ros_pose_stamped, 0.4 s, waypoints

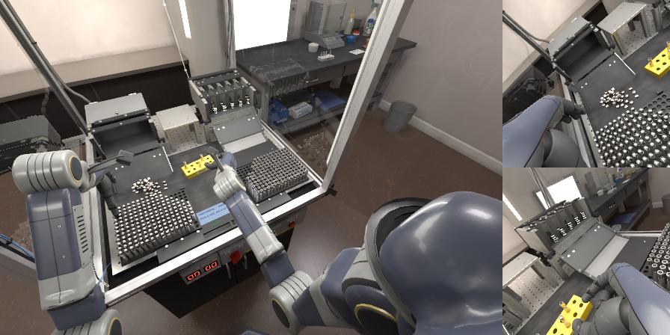R 666 -186 100, 78 39 -49, 42 -91 -5, 14, tips 15 27 125, 15 67 126, 7 44 74, -10 40 66, -22 39 60. L 581 114 190, 0 0 -100, -100 0 0, 96, tips 15 12 123, 21 -106 124, 4 -106 125, -13 -107 122, -28 -104 102. Camera 104 -39 658, 60 -33 -72, -48 -88 0
right_pose: {position: {x: 0.6659, y: -0.1856, z: 0.0995}, orientation: {x: -0.845, y: -0.174, z: -0.489, w: 0.127}}
right_gripper: {position: 0.0137}
right_thumb: {thumb_x: 0.0149, thumb_y: 0.0270, thumb_z: 0.1245}
right_index: {index_x: 0.0155, index_y: 0.0673, index_z: 0.1260}
right_middle: {middle_x: 0.0067, middle_y: 0.0441, middle_z: 0.0738}
right_ring: {ring_x: -0.0099, ring_y: 0.0400, ring_z: 0.0657}
right_little: {little_x: -0.0215, little_y: 0.0391, little_z: 0.0596}
left_pose: {position: {x: 0.5814, y: 0.1138, z: 0.1899}, orientation: {x: 0.707, y: -0.707, z: -0.001, w: 0.001}}
left_gripper: {position: 0.0960}
left_thumb: {thumb_x: 0.0150, thumb_y: 0.0120, thumb_z: 0.1231}
left_index: {index_x: 0.0211, index_y: -0.1057, index_z: 0.1242}
left_middle: {middle_x: 0.0040, middle_y: -0.1062, middle_z: 0.1253}
left_ring: {ring_x: -0.0126, ring_y: -0.1069, ring_z: 0.1215}
left_little: {little_x: -0.0282, little_y: -0.1044, little_z: 0.1022}

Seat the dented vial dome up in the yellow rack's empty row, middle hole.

right_pose: {position: {x: 0.6561, y: -0.1901, z: 0.1138}, orientation: {x: -0.845, y: -0.174, z: -0.489, w: 0.127}}
right_gripper: {position: 0.0134}
right_thumb: {thumb_x: 0.0151, thumb_y: 0.0271, thumb_z: 0.1245}
right_index: {index_x: 0.0154, index_y: 0.0672, index_z: 0.1259}
right_middle: {middle_x: 0.0066, middle_y: 0.0442, middle_z: 0.0739}
right_ring: {ring_x: -0.0099, ring_y: 0.0400, ring_z: 0.0652}
right_little: {little_x: -0.0211, little_y: 0.0393, little_z: 0.0591}
left_pose: {position: {x: 0.5816, y: 0.1138, z: 0.1898}, orientation: {x: 0.707, y: -0.707, z: -0.001, w: 0.000}}
